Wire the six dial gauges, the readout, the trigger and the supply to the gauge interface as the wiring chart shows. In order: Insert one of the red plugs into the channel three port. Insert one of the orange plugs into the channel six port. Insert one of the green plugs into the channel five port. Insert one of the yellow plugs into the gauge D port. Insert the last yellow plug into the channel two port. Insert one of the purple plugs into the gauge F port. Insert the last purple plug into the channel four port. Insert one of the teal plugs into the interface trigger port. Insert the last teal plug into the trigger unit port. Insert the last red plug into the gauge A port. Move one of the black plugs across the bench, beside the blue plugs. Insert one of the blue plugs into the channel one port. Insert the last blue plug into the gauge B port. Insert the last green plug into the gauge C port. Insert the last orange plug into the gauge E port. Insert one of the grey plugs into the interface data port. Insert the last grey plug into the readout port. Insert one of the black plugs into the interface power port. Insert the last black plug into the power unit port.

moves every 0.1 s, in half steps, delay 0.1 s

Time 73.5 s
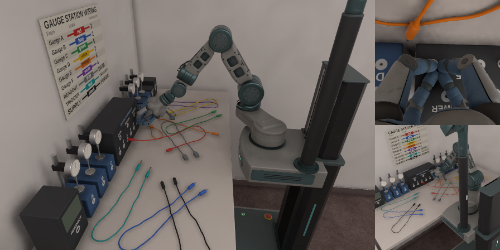C531 R440660527424565498454445430007t500486656i513500656m500512655r489500654e534560525

Rt500491501i510500502m500514503r485500504
Ri506500501m500514504r485500505
Rm500513504r485500505
R492496501m500512504r484500505
R492494501m500513505r484500506
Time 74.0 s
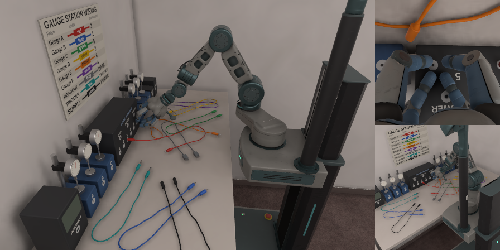C531 R441660527424565498454445430025t500475658i524500658m500520655r483500654e534560525

R496492502t500501500r483500506
R500486500m500512505r483500506
R511478499r483500506
R521470497r485500505
R532470496m500502501r488500504
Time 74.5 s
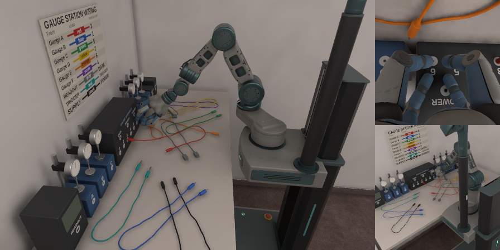C531 R444655526423564499455444430035t500476658i524500658m500531660r470500659e539557524

R538474498m500495499r495500502
R531484497m500493498r507500498
R518494497m500494498r511500497
R507498498m500496498r510500497
Rr506500498
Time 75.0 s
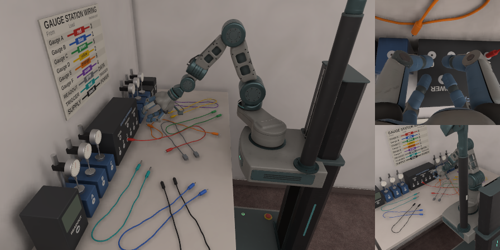C531 R450652526424564499454445430029t500476658i524500658m500525658r474500659e546554523

R502500501
hold
hold
hold
R500502503501506498500
R502506507500516497500
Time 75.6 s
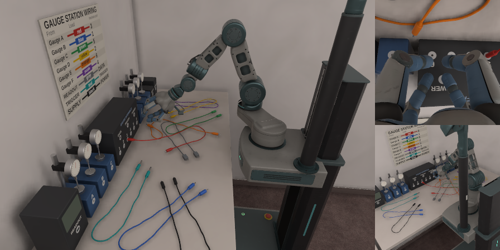C531 R451652526424565499454445431028t500476658i524500658m500524657r476500658e546554524

R501512511501530496500
R503518518501542493500
R502522523501550493500
R504524527501554493500
R503524521501546496500
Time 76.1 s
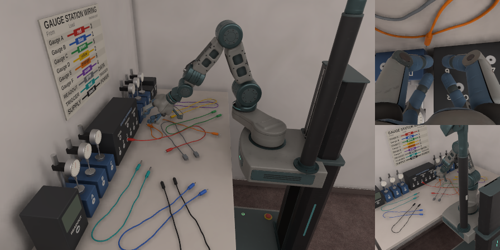C531 R452656531431569523431448450028t500476658i524500658m500524657r476500658e540554516

R503524515501534496500
R502520510500520497500
R501514506501510498500
hold
hold
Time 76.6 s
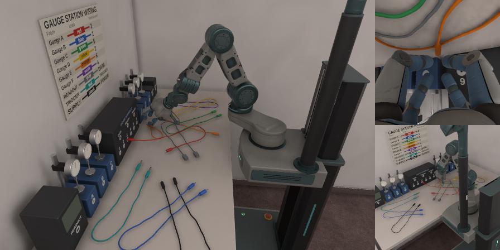C531 R452661535440570538420450466028t500476658i524500658m500524657r476500658e530557508

hold
R500512500
R498522499
R498530499
R498532499
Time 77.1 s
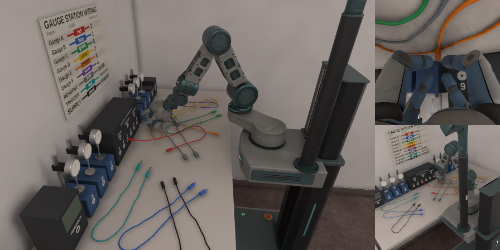C531 R452664535440570538420450466028t500476658i524500658m500524657r476500658e528558508

R498526499500500503500
R498514499
R500506500
hold
hold
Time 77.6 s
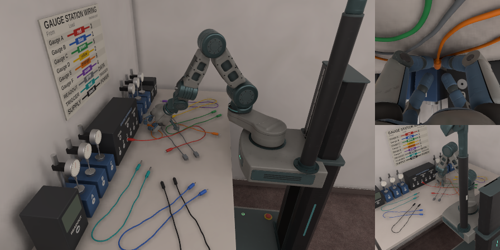C531 R452669534439569538421449466027t500478657i523500657m500524657r476500658e523561506

Rt500498501
Rt500508501i492500501m500491500r510500500
Rt500501500i498500500m500497499r504500499
Rt500505498i492500497m500492497r509500497
Rt500507497i490500496m500491497r509500496
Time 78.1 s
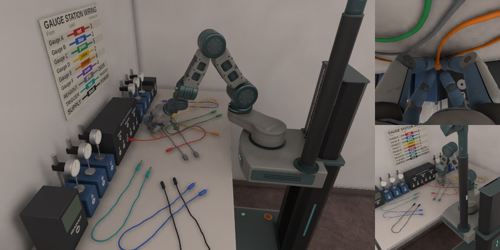C531 R452669534439569538421449466020t500480658i520500658m500519657r482500657e523561506

hold
R502502501
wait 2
Rt500509496i487500494m500495497r505500498
Rt500516491i476500487m500484490r516500491
Rt500524485i465500476m500473480r526500481
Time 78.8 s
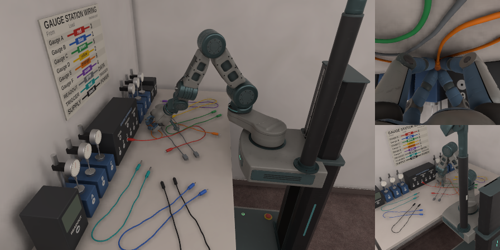C531 R452669534439569538421449466010t500482658i519500657m500511655r490500654e522561506

R500500503t500525484i463500474m500472479r527500479
R502496501r526500480
R500492500t500522487i466500477m500477483r523500483
R501492498t500516491i474500484m500484489r515500490
R504490495t500511495i482500491m500492495r508500496
